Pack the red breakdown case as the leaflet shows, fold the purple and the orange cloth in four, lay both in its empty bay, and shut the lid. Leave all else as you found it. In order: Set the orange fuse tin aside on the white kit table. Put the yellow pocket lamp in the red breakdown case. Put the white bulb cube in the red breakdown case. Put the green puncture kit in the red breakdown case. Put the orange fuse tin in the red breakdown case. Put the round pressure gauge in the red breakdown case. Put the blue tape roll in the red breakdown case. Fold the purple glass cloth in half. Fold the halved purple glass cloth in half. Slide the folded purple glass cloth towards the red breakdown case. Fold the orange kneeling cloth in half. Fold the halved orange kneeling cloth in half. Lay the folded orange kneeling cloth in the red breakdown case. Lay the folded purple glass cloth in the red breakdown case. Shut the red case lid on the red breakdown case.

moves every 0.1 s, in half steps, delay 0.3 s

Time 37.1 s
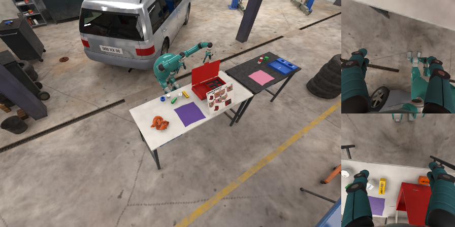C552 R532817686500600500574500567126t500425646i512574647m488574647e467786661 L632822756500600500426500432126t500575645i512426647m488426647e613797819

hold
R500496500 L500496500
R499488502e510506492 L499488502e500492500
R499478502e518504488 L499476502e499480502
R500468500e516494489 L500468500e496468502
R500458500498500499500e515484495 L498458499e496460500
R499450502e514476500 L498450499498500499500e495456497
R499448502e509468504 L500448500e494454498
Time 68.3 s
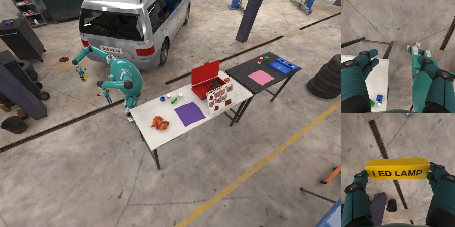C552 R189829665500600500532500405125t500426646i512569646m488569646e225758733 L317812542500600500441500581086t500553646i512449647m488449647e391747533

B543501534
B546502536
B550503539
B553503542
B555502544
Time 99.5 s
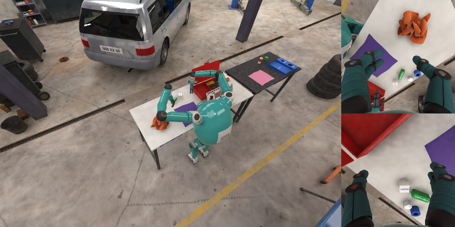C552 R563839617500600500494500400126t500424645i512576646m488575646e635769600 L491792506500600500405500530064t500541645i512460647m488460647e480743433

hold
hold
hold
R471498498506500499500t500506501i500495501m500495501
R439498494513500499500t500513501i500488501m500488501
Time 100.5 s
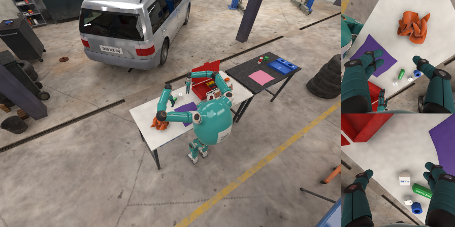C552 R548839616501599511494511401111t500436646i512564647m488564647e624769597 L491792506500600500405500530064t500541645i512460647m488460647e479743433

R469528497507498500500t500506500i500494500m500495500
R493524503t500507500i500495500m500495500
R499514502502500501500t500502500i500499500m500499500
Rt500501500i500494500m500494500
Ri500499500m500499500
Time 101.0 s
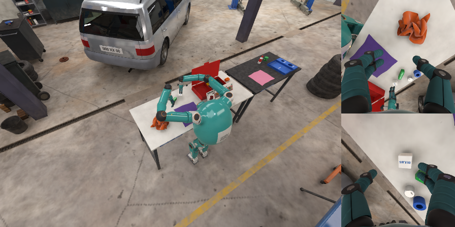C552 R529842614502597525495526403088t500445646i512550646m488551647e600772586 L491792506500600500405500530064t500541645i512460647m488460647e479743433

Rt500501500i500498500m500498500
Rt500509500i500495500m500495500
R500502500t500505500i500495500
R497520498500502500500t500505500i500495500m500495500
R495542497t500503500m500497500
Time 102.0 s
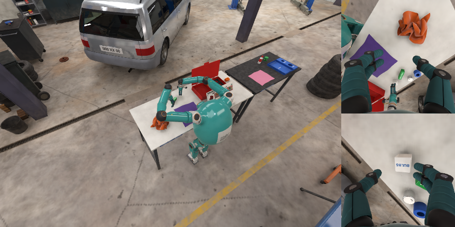C552 R527852614502597526493526404070t500455646i512542646m488542646e598778585 L491792506500600500405500530064t500541645i512460647m488460647e479743433

R500540500t500502500i500498500m500498500e492518495
R500524500i500501500m500501500
Rt500498500
hold
Rt500499500
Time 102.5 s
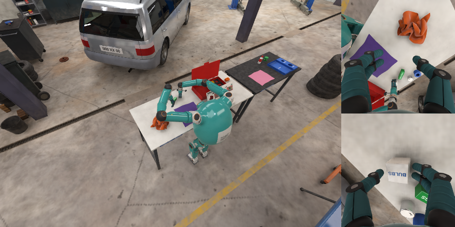C552 R527864614502597526493526404062t500459646i512538646m488538647e596785584 L491792506500600500405500530064t500541645i512460647m488460647e479743433

Rt500504500i500496500m500496500
Rt500512500i500488500m500488500
Ri500488500m500488500
Rt500504500i500497500m500497500
Rt500506498i500496499m500496499
Rt500511497i500492498m500492498
Rt500518495i500486497m500486497
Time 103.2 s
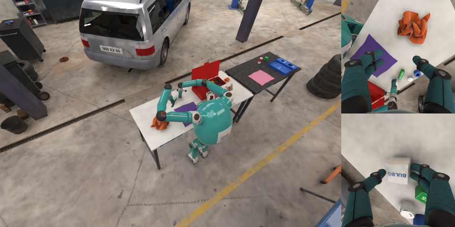C552 R527864614502597526493526404049t500466646i512532647m488532647e596785584 L491792506500600500405500530064t500541645i512460647m488460647e479743433

hold
Ri500486497m500486497
hold
hold
R500478500 L505514525500502500500
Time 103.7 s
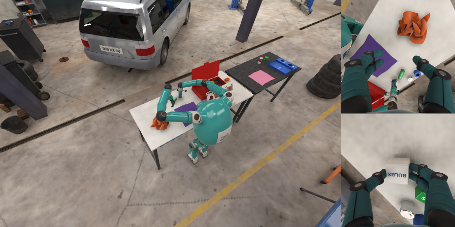C552 R527864614502597526493526404042t500470645i512530646m488530646e596785584 L491792506500600500405500530064t500541645i512460647m488460647e479743433

R503454499500502500500 L511528553500504500500
R511438502497510501500 L516542579500506500500
R524436504494520501500 L519552596500508500500
R542440506492534502500 L521556604500510500500
R559446505488548504500 L521558607503510499500e512484615
R568450506485554505500 L523558608503508499500e515492612
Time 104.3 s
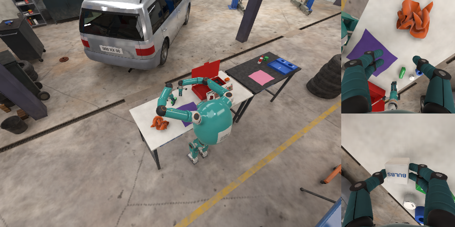C552 R529854614503597525488525404042t500470645i512530646m488530646e598781585 L493799519500600500406500534064t500541645i512460647m488460647e479739443

R569448507487554506500 L523556605503508499500e520504616
R569452507487554506500e568464527 L523558605503508499500
R569448507487554508500e575462524 L521556607503510499500
R571452505489554510500 L521558607502510501500
R566450505491552511500 L523554608502508501500
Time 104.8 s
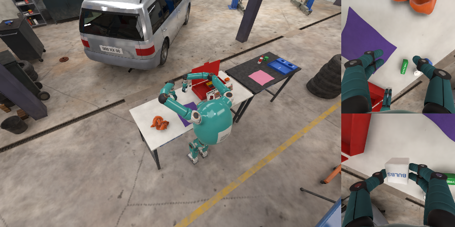C552 R545840615507599512446513417042t500470645i512530646m488530646e612771593 L498814547500600499409500541064t500541645i512460647m488460647e482736474

R554462504492544509500 L523558605501508498500
R538474503494530506500 L521558604503508499500
R521486501496516502500 L519558603503508499500
L519554596502508501500
L512550563502506501500
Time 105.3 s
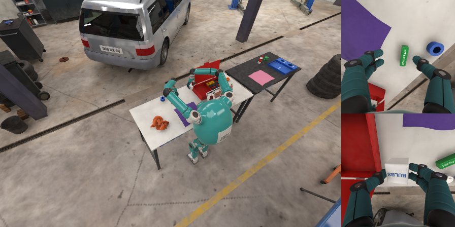C552 R562828617500600501414501449042t500470645i512530646m488530646e633763598 L503829576500600499413501549064t500541645i512460647m488460647e490747504

L506544528
R498498499 L499526509
L499512502
hold
hold
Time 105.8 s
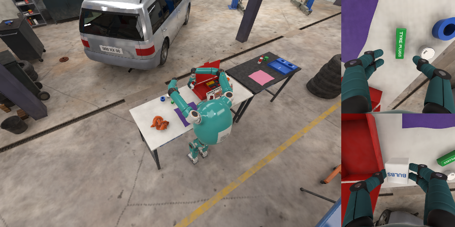C552 R563827617500600500412500452042t500470645i512530646m488530646e636762599 L507843593500600499415500553064t500541645i512460647m488460647e501763521

hold
hold
L494520498t500495500i500505500m500505500
L488542497
L486556496t500495500i500505500m500505500
L487556499t500499500i500501500m500501500
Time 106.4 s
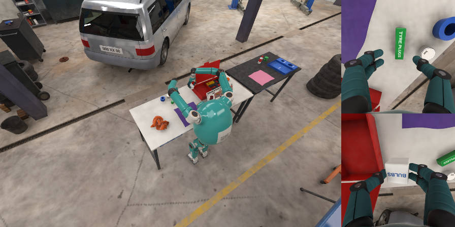C552 R563827617500600500412500452042t500470645i512530646m488530646e636762599 L506844593500600500415500553064t500541645i512460647m488460647e501764522

L491554499t500493499i500506499m500505499
L496550500t500498500i500502500m500502500
L498544499t500492499i500507499m500507499
L498538499t500501500i500499500m500500501
L501524498i500499500m500499500
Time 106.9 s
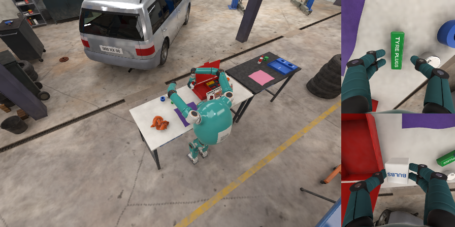C552 R563827617500600500412500452042t500470645i512530646m488530646e636762599 L503857592500600500415500553053t500536645i512465647m488465647e500772523

Lt500503501
hold
hold
Lt500496500i500504500m500504500
Lt500488500i500512500m500512500
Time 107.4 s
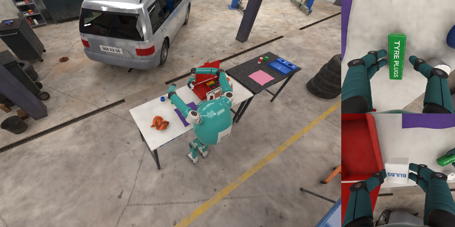C552 R563827617500600500412500452042t500470645i512530646m488530646e636762599 L503865592500600500415500553049t500533645i512467646m488467646e501777524

Lt500488500
Lt500489500i500511500m500511500
Lt500495498i500504499m500503499
Lt500490497i500507498m500507498
Lt500485494i500511496m500511496
Lt500484494i500512496m500512496
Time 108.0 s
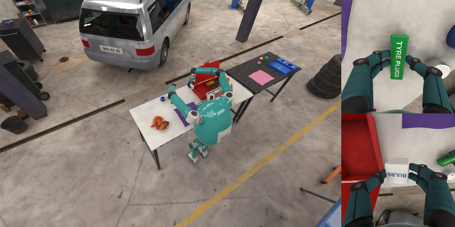C552 R563827617500600500412500452042t500470645i512530646m488530646e636762599 L503865592500600500415500553029t500523646i512477647m488477647e501777523

Lt500484494i500513496m500513496
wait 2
L500472500
L498444499500502500500
L491426485500512500500
L483428463500528500500
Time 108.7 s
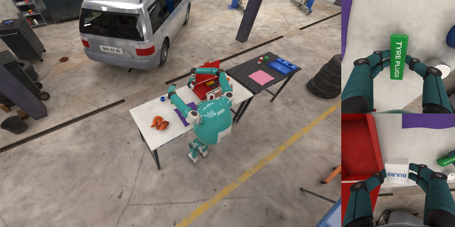C552 R563827617500600500412500452042t500470645i512530646m488530646e636762599 L503865592500600500415500553027t500522645i512478646m488478646e501777523

L473430442500546500500e452434445
L468436432500556500500e450438434
L472450437500552500500
L478462453498540499500
L487480475498522499500
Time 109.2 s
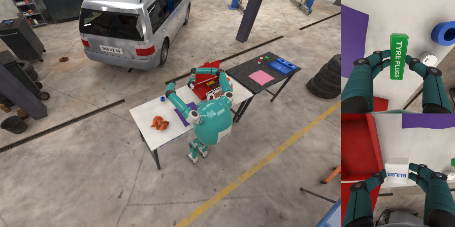C552 R563827617500600500412500452042t500470645i512530646m488530646e636762599 L500848585499600500427499569027t500522645i512478646m488478646e493763515

L495492492
hold
hold
B500499500
B500497500
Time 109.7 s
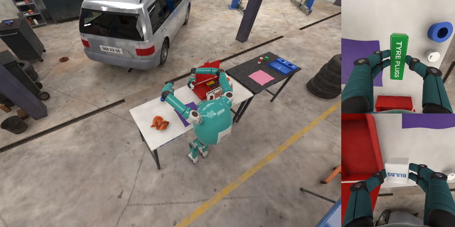C552 R563827617500600500412500452042t500470645i512530646m488530646e636762599 L495839574500600500451500587027t500522645i512478646m488478646e486756504

B500495500
B500492500
B500490500
B500487500
B500484500
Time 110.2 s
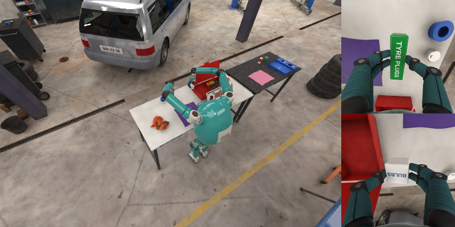C552 R564827618500600500412500452042t500470645i512530646m488530646e637762599 L497839575500600500451500587027t500522645i512478646m488478646e487756505

B500482500
B500480500
B500478500
B500475501
B500473501
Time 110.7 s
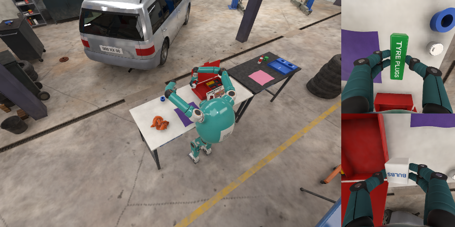C552 R571827622500600500412500452042t500470645i512530646m488530646e643762603 L504839579500600500451500587027t500522645i512478646m488478646e494756509

B500471500
B500469500
B500468500
B501466500
B501465500
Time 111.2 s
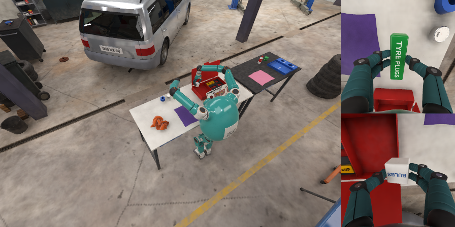C552 R583827630500600500412500452042t500470645i512530646m488530646e654762611 L516839587500600500451500587027t500522645i512478646m488478646e505756516

B500463501
B500463501
B500462500
B500461500
B500460500
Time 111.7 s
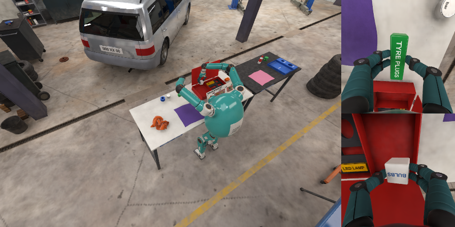C552 R599827640500600500412500452042t500470645i512530646m488530646e670762621 L531839597500600500450500587027t500522645i512478646m488478646e521756526

B500460500
B500460500
B500460501
B500460501
B500460500
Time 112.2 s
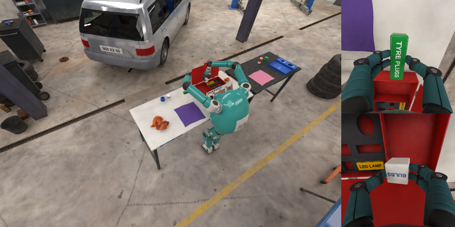C552 R617827652500600500412500452042t500470645i512530646m488530646e688762633 L549839609500600500450500587027t500522645i512478646m488478646e539756538

B501461500
B501462500
B500462501
B500464501
B500465500
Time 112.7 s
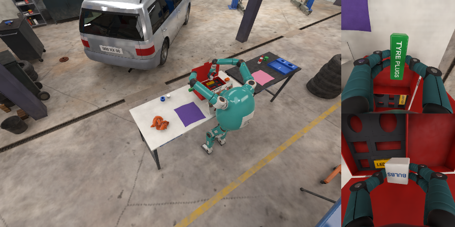C552 R635827663500600500412500452042t500470645i512530646m488530646e706762644 L567839620500600500450500587027t500522645i512478646m488478646e557756550

B500466500
B500467500
L500500500 B500469500
B500471500
B500473501
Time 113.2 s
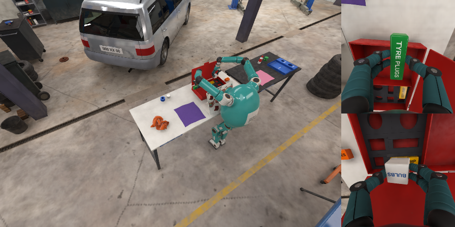C552 R651827674500600500412500452042t500470645i512530646m488530646e722762655 L583839630500600500450500587027t500522645i512478646m488478646e573756560

B500476501
B500478500
B500480500
B500482500
B500484500
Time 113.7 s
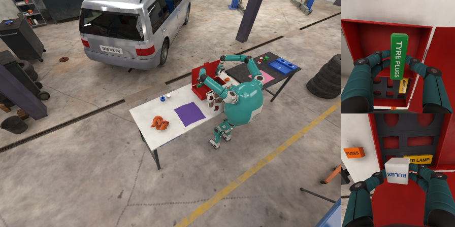C552 R663827682500600500412500452042t500470645i512530646m488530646e735762663 L596839638500600500450500587027t500522645i512478646m488478646e586756568

B500487500
B500490500
B500492500
B500495500
hold
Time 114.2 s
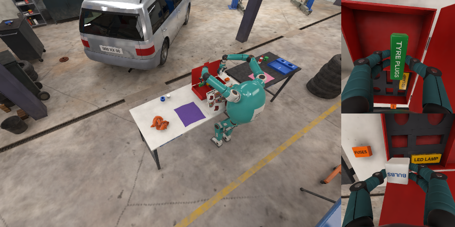C552 R670827687500600500412500452042t500470645i512530646m488530646e742762669 L603839643500600500450500587027t500522645i512478646m488478646e594756573

hold
hold
hold
hold
R496516502510500492500
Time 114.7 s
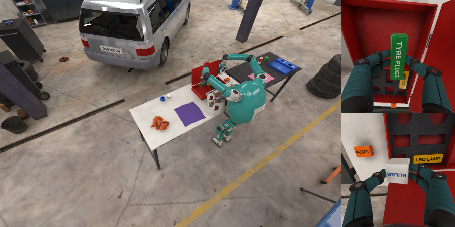C552 R671827687500600500412500452042t500470645i512530646m488530646e744762670 L604839644500600500450500587027t500522645i512478646m488478646e596756575

R488536504519500481500
R478556505527500472500
R476566508534502470500
R480566506532502473500
R486560503524500477500
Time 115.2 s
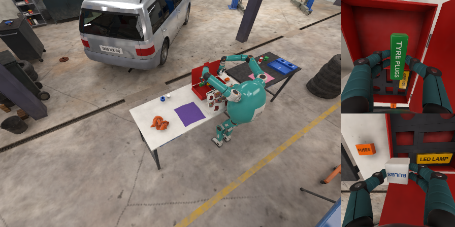C552 R670832688509599509413512452042t500470645i512530646m488529646e740763669 L604839644500600500450500587027t500522645i512478646m488478646e596756575

R493554503513500487500e458524487
R499548502e480522494
R499542502
R500534500
R501524498
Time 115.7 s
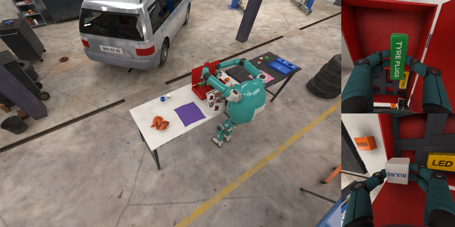C552 R667848690528591529418538458042t500470645i512530646m488530646e721770664 L604839644500600500450500587027t500522645i512478646m488478646e596756575

hold
hold
R500500500
hold
hold
R500504500500502500500
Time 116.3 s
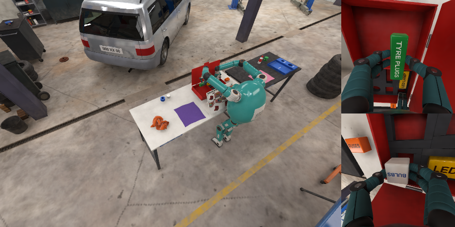C552 R666855690527592529417538458042t500470645i512530646m488530646e720774664 L604839644500600500450500587027t500522645i512478646m488478646e596756575

R500508500497504501500 Lt500485495i500514495
R500510500497504501500
R500510500498504499500
R500512500
R498514499
R497512493
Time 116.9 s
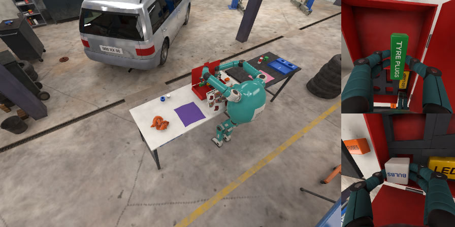C552 R667856690528592528416537460042t500470645i512530646m488530646e720776664 L604839644500600500450500587027t500522645i512478646m488478646e596756575

R497506486
R498504489497500501500
R499504497493500503500
R501508506485500505500
R503512509477500506500
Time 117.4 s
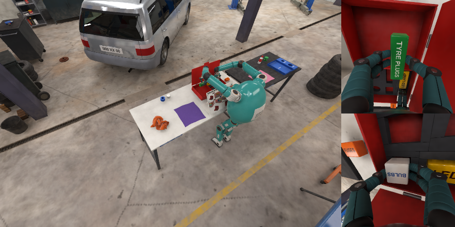C552 R666859688529592527416538460042t500470645i512530646m488529646e719778664 L604839644500600500450500587027t500522645i512478646m488478646e596756575

R504512512478500508500
R504510512484500506500
hold
R502500501496502502500
Rt500515497
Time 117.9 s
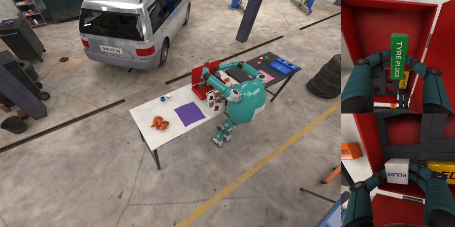C552 R666861690525596514415528456042t500470645i512529646m488529646e721781665 L604840644500600500450500587027t500522645i512478646m488478646e596756575

R500500500500500500500
Rt500511498i500490498m500490498
Rt500504499i500497499m500497499
Rt500500499i500501500m500501500
Rt500498499i500502500m500502500
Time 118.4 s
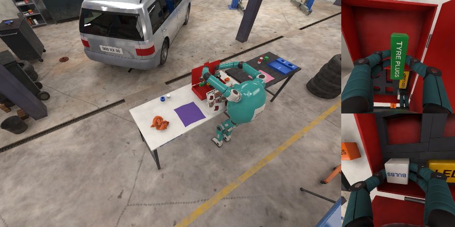C552 R667862690523597509414525455042t500470645i512529646m488529646e722782665 L604839644500600500450500587027t500522645i512478646m488478646e596756575

Rt500497500i500503500m500503500
Rt500498500
hold
Rt500499500
R502496501t500499500 Li500513496
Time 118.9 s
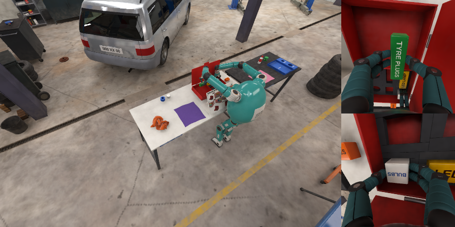C552 R667862690523597510414525455048t500467645i512532646m488532646e722782665 L604839644500600500450500587027t500522645i512478646m488478646e596756575

R502474501
R502452501500498500500t500499500
R507440500499490502500e519456508
R515446495498478503500i500501500m500501500 L504498500
R527460496497460505500 L521488504502500501500
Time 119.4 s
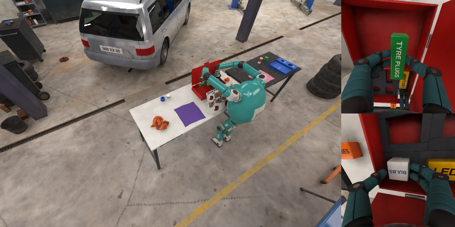C552 R667858691523597510414525455050t500466645i512533646m488533646e722781665 L604839644500600500450500587027t500522645i512478646m488478646e596756575

R537478495496446507500 L545474512506500502500
R542484494493440507500 L572462518509500501500
R542486494491438506500 L589458522511500502500
R540486493491440506500e567484507 L598474525511502502500
R539488494491440503500e564484504 L604498527512502503500
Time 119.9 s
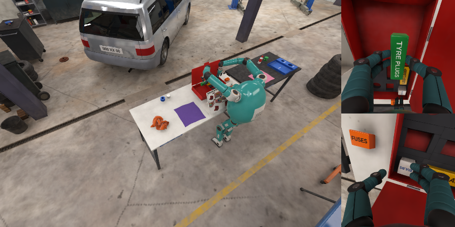C552 R673848690515598514434520428051t500466645i512534646m488534646e734771669 L611836646499600503450497586027t500522645i512478646m488478646e597754575

R539486494491440503500e560490503 L600528526512500503500
R539488494489440502500e558496502 L590552523511500502500
R539486494489440502500e553494499 L578560519512500500500
R537484495490438501500 L562558514510500499500
R538486493490438501500 L538556508
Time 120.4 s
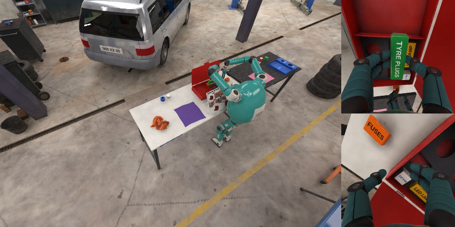C552 R684844688503599511483511402051t500466645i512534646m488534646e752767672 L637835654496599513451487586027t500522645i512478646m488478646e607749583

R537488495489442498500 L516552505502500501500
R530490498492454497500 L503546502
R520492499495466497500 L500538500
R511496498497480498500 L500526500
R506498499
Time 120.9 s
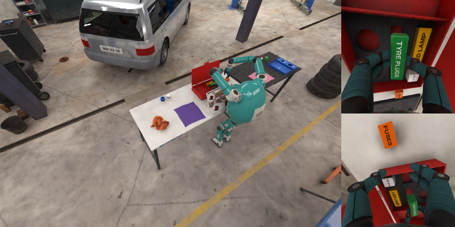C552 R694840687499600502537502407051t500466645i512534646m488534646e765767671 L649851657495598519451482585027t500522645i512478646m488478646e615755592

R503500499500498500500 L500502500
hold
hold
hold
L489506498502500497500
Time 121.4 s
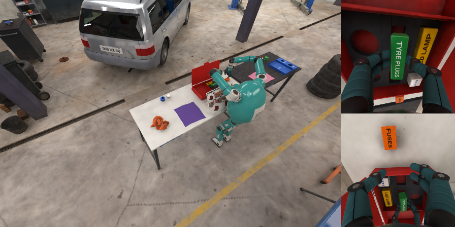C552 R696839687500600500548500413051t500466645i512534646m488534646e768767671 L649855657495598519451481585027t500522645i512478646m488478646e616759594

L482514495503500495500
L486520496
L495518497
L497510493
L496504488
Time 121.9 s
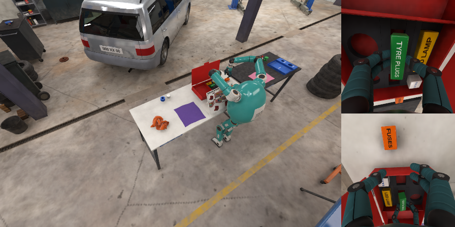C552 R696839686500600500548500413051t500466645i512534646m488534646e768767671 L646857656498598520451481585027t500522645i512478646m488478646e613760593

L497502491498500499500
L498506496494500498500
L496510502483500496500
L497514508474500495500
L498516511474500495500
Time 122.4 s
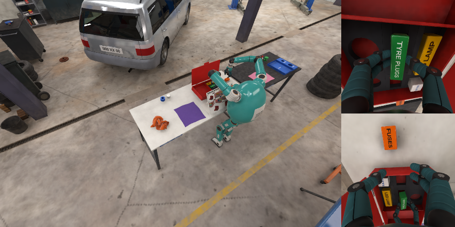C552 R696839687500600500548500412051t500466645i512534646m488534646e768767671 L646859655498598520451482585027t500522645i512479646m488478646e612761592

L499516509481500497500
L501508506489500498500
R500498500 L502502501
hold
hold
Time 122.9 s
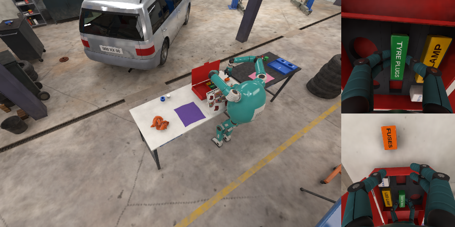C552 R696839687500600500548500413051t500466645i512534646m488534646e768767671 L645863657502600501450500587027t500522645i512479646m488478646e615770596

Rt500495500i500505500m500505500 L500500500t500488496i500509497m500509497
Rt500487500i500512500m500512500 Lt500496499i500503499m500503499
Lt500501500i500499500m500499500
Lt500502500i500498500m500498500
Rt500497500i500504500m500504500 Lt500503500i500497500m500497500
Lt500504500i500496500m500496500
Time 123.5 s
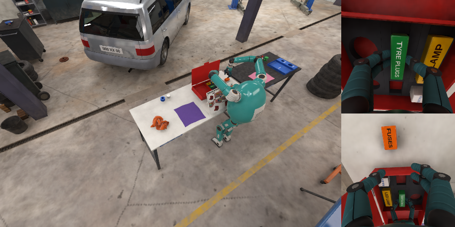C552 R696839687500600500548500412059t500461645i512538646m488538646e768767671 L645863657502600501450500587027t500522645i512478646m488478646e616770597

Lt500505500i500496500m500496500
hold
Li500498500
hold
hold
